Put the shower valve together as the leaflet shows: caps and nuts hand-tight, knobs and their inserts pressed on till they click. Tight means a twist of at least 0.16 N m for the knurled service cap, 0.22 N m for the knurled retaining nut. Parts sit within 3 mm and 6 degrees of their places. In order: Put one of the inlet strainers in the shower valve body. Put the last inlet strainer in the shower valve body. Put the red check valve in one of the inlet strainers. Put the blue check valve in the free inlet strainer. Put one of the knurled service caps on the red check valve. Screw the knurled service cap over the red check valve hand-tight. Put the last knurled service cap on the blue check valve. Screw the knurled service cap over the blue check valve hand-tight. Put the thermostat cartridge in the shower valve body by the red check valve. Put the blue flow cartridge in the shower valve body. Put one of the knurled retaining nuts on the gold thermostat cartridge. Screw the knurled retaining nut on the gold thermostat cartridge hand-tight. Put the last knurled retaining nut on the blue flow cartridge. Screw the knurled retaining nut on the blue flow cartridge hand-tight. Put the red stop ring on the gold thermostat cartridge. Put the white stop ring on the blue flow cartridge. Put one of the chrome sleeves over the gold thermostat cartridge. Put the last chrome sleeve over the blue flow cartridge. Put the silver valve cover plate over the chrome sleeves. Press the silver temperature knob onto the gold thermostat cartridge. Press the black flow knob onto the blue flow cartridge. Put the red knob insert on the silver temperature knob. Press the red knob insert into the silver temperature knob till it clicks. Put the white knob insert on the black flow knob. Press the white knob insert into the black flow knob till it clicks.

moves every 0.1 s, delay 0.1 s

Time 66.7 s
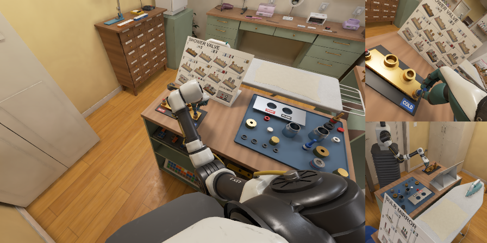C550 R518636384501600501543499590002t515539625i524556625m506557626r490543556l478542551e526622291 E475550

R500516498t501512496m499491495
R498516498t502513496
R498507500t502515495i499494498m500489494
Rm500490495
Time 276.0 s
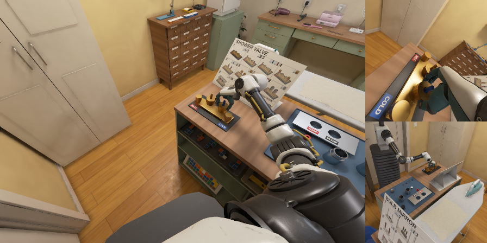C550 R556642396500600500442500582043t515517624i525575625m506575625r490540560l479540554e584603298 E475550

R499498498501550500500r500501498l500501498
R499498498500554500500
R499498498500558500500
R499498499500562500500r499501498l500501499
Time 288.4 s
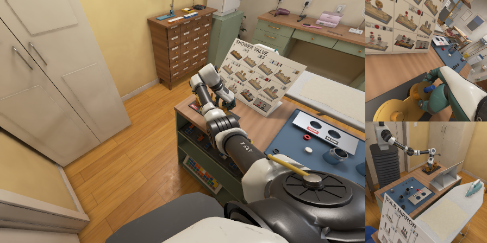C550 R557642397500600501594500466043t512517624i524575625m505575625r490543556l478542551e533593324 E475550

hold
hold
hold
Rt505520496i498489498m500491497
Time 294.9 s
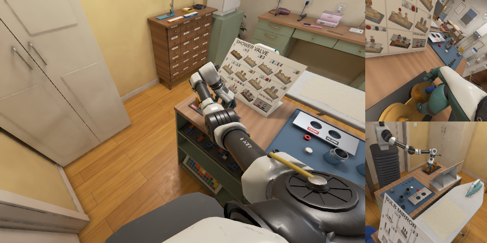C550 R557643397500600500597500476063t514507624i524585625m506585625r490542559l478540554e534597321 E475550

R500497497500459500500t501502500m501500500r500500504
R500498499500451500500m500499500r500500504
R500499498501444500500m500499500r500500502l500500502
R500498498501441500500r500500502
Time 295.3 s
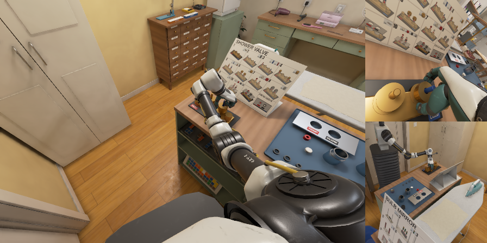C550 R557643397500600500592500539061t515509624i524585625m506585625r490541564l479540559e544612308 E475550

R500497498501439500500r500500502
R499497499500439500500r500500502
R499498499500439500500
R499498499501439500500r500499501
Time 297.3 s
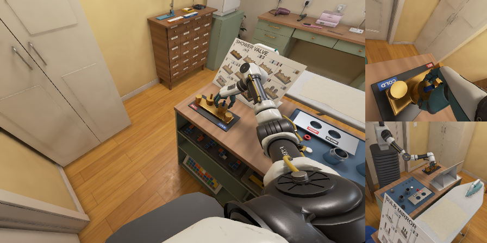C550 R557643396500600500404500530043t515518624i524577625m506576625r490540563l479540557e575596313 E475550

R500498498500543500500r500500497l501501498
R499498498500546501500t502531491r500500497l500500498
R499498498500547501500r500500497l500500498
R499498499501547500500
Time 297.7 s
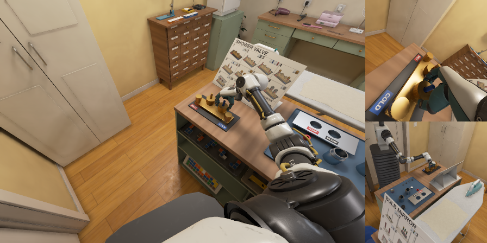C550 R556643396500600500437500578043t514518624i524576625m507576625r490540560l479540555e584602300 E475550

R498498499501549500500r500501497l500501498
R498498499500550500500
R499498500500554500500
R499498500500558500500t505531491m499484495r499501499l500501498
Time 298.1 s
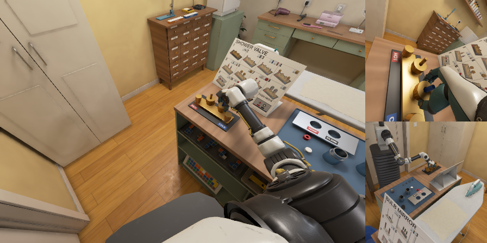C550 R556643396499600500499500600043t513518624i524576625m507575625r490541557l479541553e576611295 E475550

R499498500500562499500
R499498500499562499500
R498498500499562499500t505533491i498484497r500502499
R498498500499562499500
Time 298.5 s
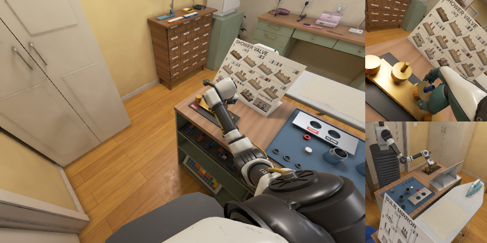C550 R557643397499600501574500567043t514517624i524575625m506574625r490542556l478542551e552616303 E475550

R498498500499560499500
R499498501499557499500
R499498500499549499500
R499498500500540500500
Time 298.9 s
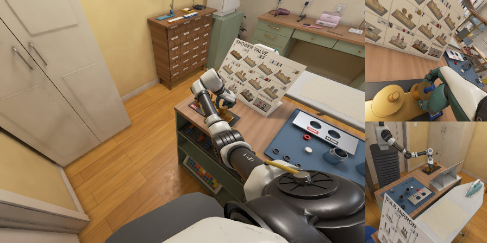C550 R557643397500600501600500498043t512517624i524575625m505574625r490543556l478542551e537604317 E475550

R499498501500534500500
R499498501500531500500
R499498500499521500500
Rt509533491
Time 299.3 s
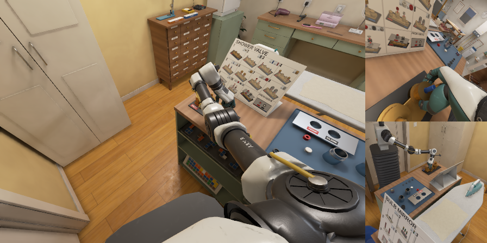C550 R557643397501600501591500459043t511517624i524575625m505575625r490543556l478542551e531590327 E475550

R499498500500502501500
hold
hold
Rt510533491
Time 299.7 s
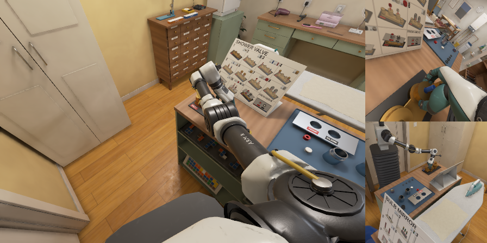C550 R557643397500600501590500457043t512517624i524575625m505575625r490543556l478542551e531589327 E475550

Rt505519497i499491499m500492498
R499498500500499500500t500502500i500499500m500499500
Rt499498500i500502500m500502500
R499498500500498501500t500496500i500504500m500504500
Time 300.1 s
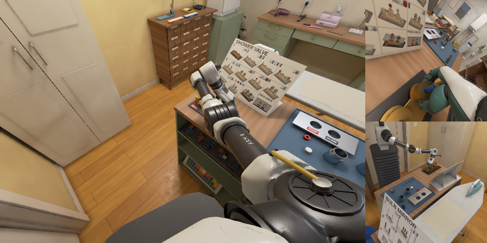C550 R557643397501600501590500457046t511515624i524576626m505576625r490543556l478542551e531589327 E475550

R499498499500492501500t501491500i500509500m500509500r500499502l500499501
R499498498500481500500t503492500i500509500m501510500r500498504l500499504
R499498497500472500500t503495500i500505500r500499503l500499503
R499498497500466500500t502500500m501501500r500499506l501499505
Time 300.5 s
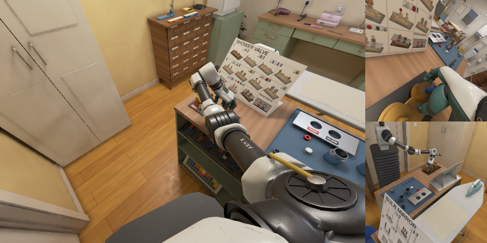C550 R557643397500600501597500477063t514508624i524585626m506587625r490541559l478541554e534598321 E475550

R500498498500458500500r500499505l500500503
R500498498500450499500r500500504l500500503
R500498498500444499500r500500502l500500502
R500498498500441500500m500499500r500500502
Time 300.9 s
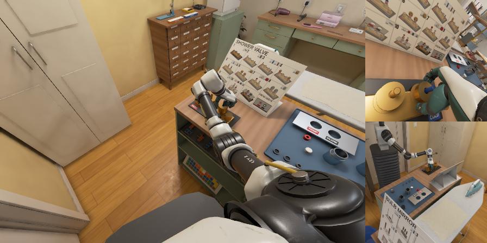C550 R557643396500600500592500540061t514509624i524585626m506585625r490541564l478540557e544613308 E475550

R500498499501439500500
R500498499501439500500l501500501
R499498499501439500500
R499497499500439501500
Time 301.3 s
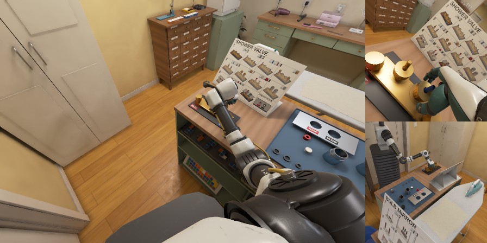C550 R557643397501600500532499595061t514509624i524585626m506585625r490541566l479540559e566616297 E475550

R499497499500443501500l500499501
R500497499500447501500
R499498500500451501500
R500498500500453501500
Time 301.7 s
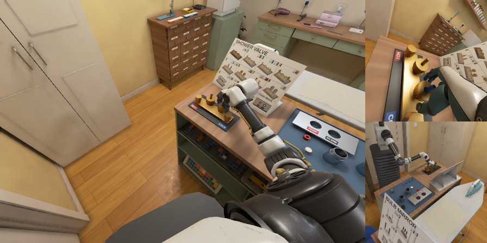C550 R556643396501600500460500592061t514509624i524585626m506585625r490540566l479539560e582606297 E475550

R500497500500455501500
R500497500500464501500t501512500i500489500m500488500
R499497500500480502500
R499498499500492501500t500511500i500488500m500488500
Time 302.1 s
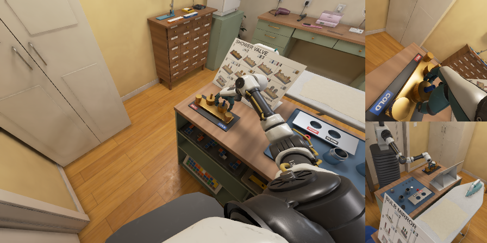C550 R556643396500600501423500563047t515515625i524577626m506577626r490540566l479539560e583600303 E475550

R500497499t500499500i499498500m500499500
R500497499500499500500t500511498i499494499m500494498r500500499l500500499
R500498499500499500500t501523495i498489497m500489496r500500497l501500497
R500498498500508500500t502533491i498484496m500484494
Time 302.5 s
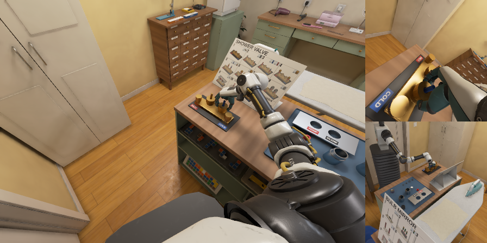C550 R556643396500600500421500561044t516516624i524576625m506576625r490540564l479539558e582600304 E475550

R500498498500525500500t502531492r500500497l501501497
R500498498500539500500t502532491i498483496m500483494r500500497l501501497
R500498499500546500500m499483495
R499498499500548500500r500500497l500500498
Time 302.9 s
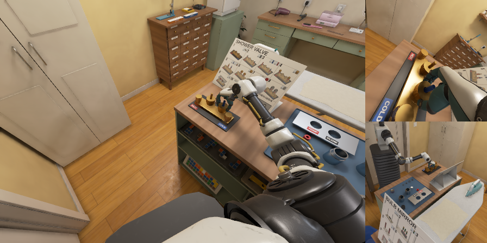C550 R556643396500600500455500589043t515517624i524575625m506575625r490540561l479540555e584605297 E475550

R499498499500551500500r500500497l500500498
R499498499500555500500
R499498499500559500500r500501498l500501498
R499498500500562499500
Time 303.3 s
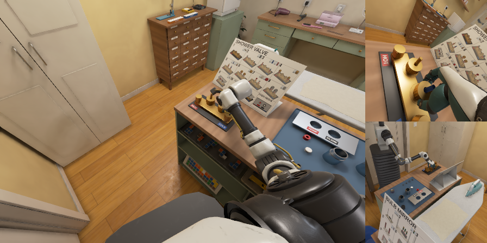C550 R556643396499600500536500593043t515517624i524575625m505575625r490541558l479540552e568615296 E475550

R499498500500562499500
R499498500500562499500m501484495r499501499l500501499
R499498499499562500500
R499498499499559500500
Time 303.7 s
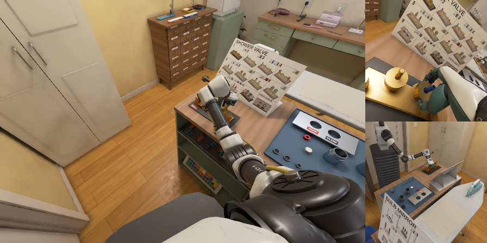C550 R557643397499600501589500545043t513517624i524574625m506575625r490542557l478542551e546614307 E475550

R499498500499555500500t504533491i498484497r500501499
R499497499499546499500
R499497499499537500500
R499498500500533500500t507533491r500501499
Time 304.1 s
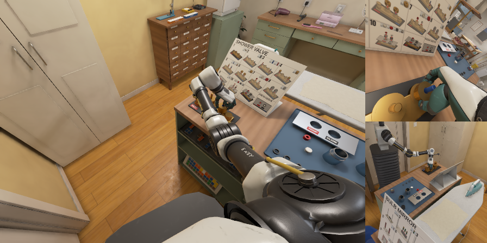C550 R557643396500600501598500482043t512517624i524574625m506575625r490542556l478542551e535600320 E475550

R499498499500529501500
R499497499500518501500
hold
Rt508533491
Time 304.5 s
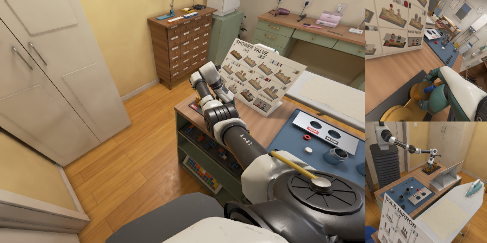C550 R557643397500600501590500457043t512517624i524574625m506575625r490543556l478542551e531589326 E475550

hold
Rt508529493i498486497m500485495
Rt503514498i499493499m500493498
R499498499500499501500t499500500i500501500m500501500
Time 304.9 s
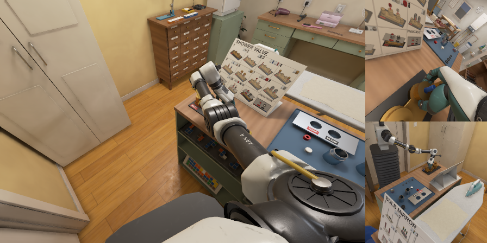C550 R557643397500600501590500457044t513516624i524575626m506576625r490543556l478542551e531589326 E475550

R499498499500498501500t499498500i500503500m500503500
Rt500496500i500504500m500504500
R499498499500490500500t501491500i500509500m500510500r500499502l500499501
R499498498500478500500t502493500i499508500m501510500r500498506l500498505
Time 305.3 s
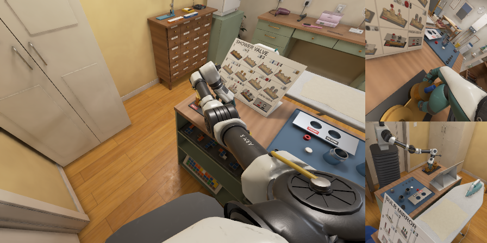C550 R557643397500600501594500465058t513510624i525582626m506583626r490542557l478541551e532591325 E475550

R499499497500469500500t502496500i499505500m501504500r500499504l500499504
R500498497500462500500t502500500r500497504l500499503
R500498498500455500500t501501500r500498504l501498503
R500499498500448500500
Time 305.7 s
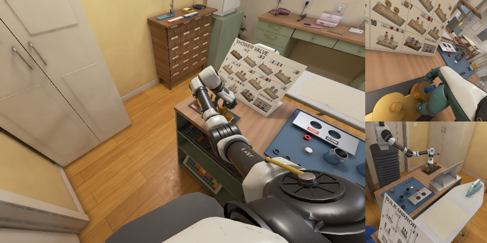C550 R557643396500600501599500511062t515508624i524585626m507585626r490540562l478539556e539607313 E475550

R500498498500446500500l501499503
R499498498500446499500r500500502
R499497499501446500500
R499498499501446500500r500501501l500501501
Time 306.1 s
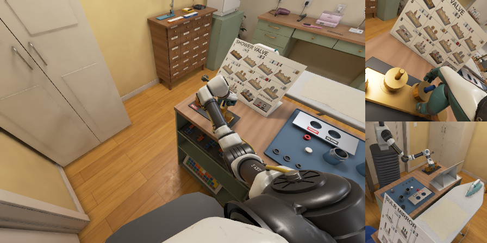C550 R557643396500600500567500574061t515509624i524585626m507585626r490539565l479538559e554616301 E475550

R500498499501445500500r500501501
R500498499500446500500
R500498499500445501500
R500498499500448501500
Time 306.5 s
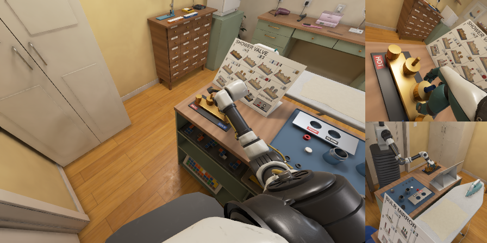C550 R556643396501600500500500600061t515509624i524585626m507585626r490540566l479539559e575612295 E475550

R500498499500450501500
R500497500500458501500t500508500i500492500m500491500
R500497501500473502500t500512500i500489500m500488500
Rt500512500i500489500m500488500
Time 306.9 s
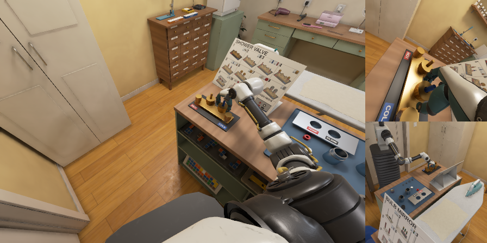C550 R556643396501600501446500584049t515515624i524579626m507578626r490540566l479539559e584604298 E475550

R500498499500497501500t500510500i500498500m500498500
Rt501507499i500496499m499496498r500500499
R500498498500499500500t501519496i499490498m499491496r500500497l500500498
R499498499500504500500t502529492i498483497m499484495l501500497
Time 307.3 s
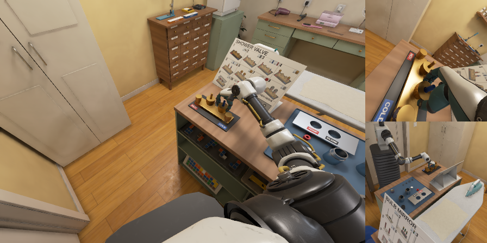C550 R556643396500600501444499583045t515518625i524578626m506577625r490540565l479539559e585603298 E475550

R499498499500520500500i498483496m500484495r500500497
R499498499500536500500t502531491i498481496m500482495r500500497l501501497
R499498499500547500500r500500497
R499498499500552500500r500500497l500500498
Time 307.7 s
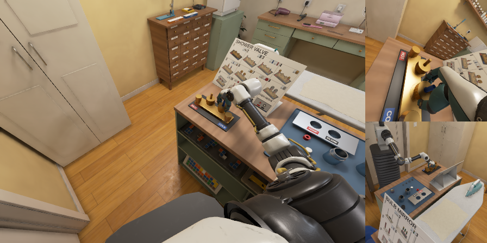C550 R556643396500600500481500598043t515518624i524576625m506576625r490540561l479540555e580609295 E475550

R499498499500555500500t503531491r500500497l500500498
R499498499500556500500
R499498499500556499500r500501498l500501498
R499498499499556499500
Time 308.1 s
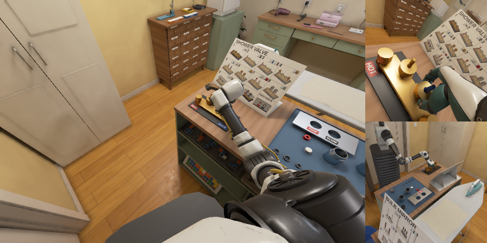C550 R557643396499600501552500585043t514517624i524576625m506575625r490540558l479540553e560617298 E475550

R499498499499553499500
R499498498499549500500i498483496m500484495r499501499l500501499
R499498498500544500500
R499498497499539500500
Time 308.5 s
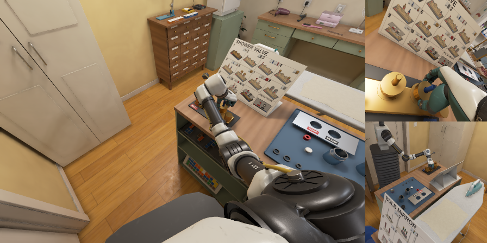C550 R557643396499600501594500534043t513517624i524575625m507575625r490541557l478541552e543612308 E475550

R499498497499532499500t505532491r500501499
R499498497499526500500
R499498497500516500500
Rt508532491r500501499l500500499
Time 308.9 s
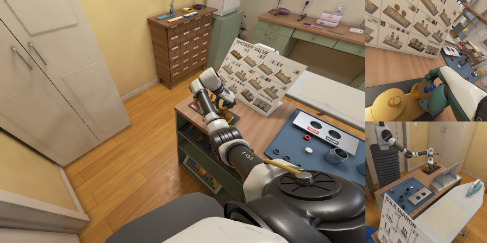C551 R557643396500600501600500499043t511518624i525575625m508576625r490542556l478542551e537605315 E475550

hold
R499498497499501500500t510532491m498483495
hold
hold
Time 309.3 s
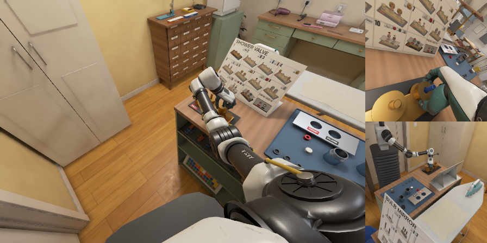C550 R557643396500600501600500498043t512518624i525575625m507576625r490543556l478542551e536605315 E475550

hold
Rt506520496i498490498m499489497
R499498498500500501500t501503500i500498500m500498500
R499498499500499501500t500498500i500502500m500502500
Rt504509499i498497500m499497499r500497510l501498509
R499498499500499500500t505523496i497490498m499490497r500498508l501498507
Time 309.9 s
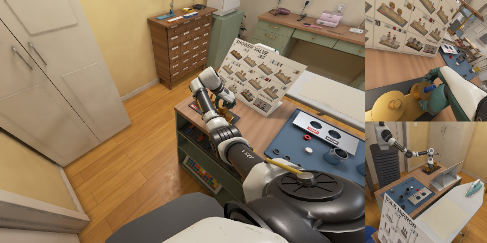C550 R556643396500600501600500499047t511516624i526577625m507578626r490543556l478541551e537605316 E475550

R500498499500499500500t506534491i497483497m499483495r500499504l501499503
R500498499500499500500t506537489i498481496m499482494r500500497l501501498
R500498499500499500500t506536489r500500497
R500498499500499500500r500500497l500501498
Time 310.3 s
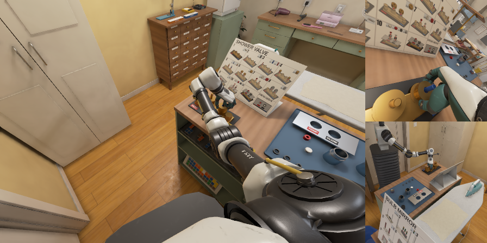C550 R557643396500600501600500500043t512518624i525576625m506576625r490541561l479540555e537605316 E475550

Rr500501497l500500498
R500498499500504500500
R500498499500509500500i497482496m500483495r500501498l500501498
R500498498500516500500
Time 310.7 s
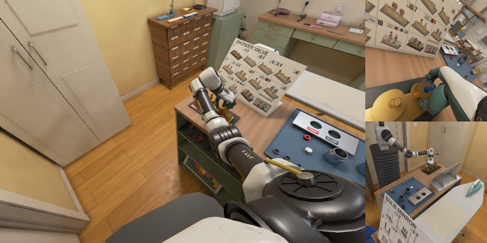C550 R557643396500600500600500498043t511518624i525576625m506576625r490541558l479540553e536604317 E475550

R499498497500520500500
R499498497500520500500r499501499l500500499
R499498496500518500500
R499498495500511500500t514536489m498481494l500500499
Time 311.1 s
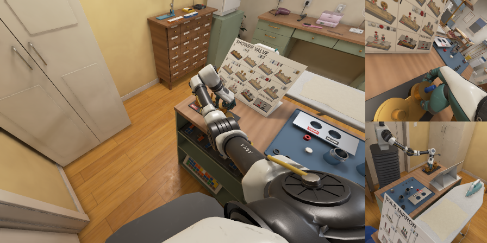C551 R557643396500600501596500472042t505519624i525575625m508577625r490542557l478541551e533597321 E475550

hold
hold
Rt512528493i497488497m498486496
R499498496t504510499i499496499m499495499
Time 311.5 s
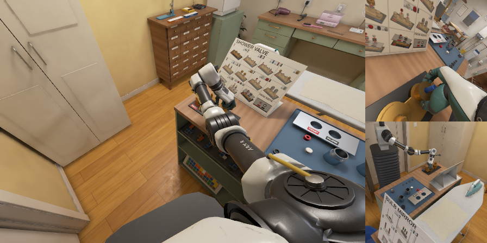C551 R557643396500600501595500469042t506519624i526575625m508577625r489543556l478542551e533596322 E475550

Rt499499500i500501500m500501500
R499497496t499497500i500503500m500503500
R499492497500497500500t499495499i500505500m501505500
R499486498500492500500t504484500i499515500m500515500r500500502l501499504
